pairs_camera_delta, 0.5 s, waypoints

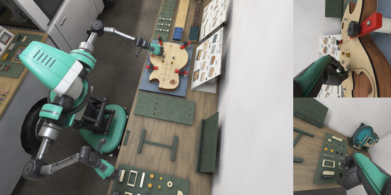R -193 403 1042, 8 42 90, 79 53 -31, 28, tips 15 25 124, 21 68 125, 4 69 125, -12 69 122, -27 71 109. L 122 -366 1508, 63 -9 78, -65 -61 46, 0, tips 24 -41 124, 21 -51 123, 4 -41 63, -10 -39 109, -20 -39 94. Base. Camera 1303, -8 -43 -90

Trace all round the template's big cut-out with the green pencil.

R: position x=+0 y=+0 z=+0 grip=+1 thumb thumb_x=+0 thumb_y=+0 thumb_z=+1 index index_x=-1 index_y=+0 index_z=+0 middle middle_x=+0 middle_y=+0 middle_z=+0 ring ring_x=+0 ring_y=+1 ring_z=+0 little little_x=+0 little_y=+1 little_z=+0 | L: position x=-2 y=+1 z=-3 rotation rx=+1.1 ry=-0.1 rz=-0.6 grip=+1 thumb thumb_x=+1 thumb_y=-8 thumb_z=-3 index index_x=+0 index_y=+9 index_z=-4 middle middle_x=+3 middle_y=+2 middle_z=+3 ring ring_x=+0 ring_y=+0 ring_z=-1 little little_x=+0 little_y=+0 little_z=+0 | base forward=+0 left=+0 turn_left=+0.0
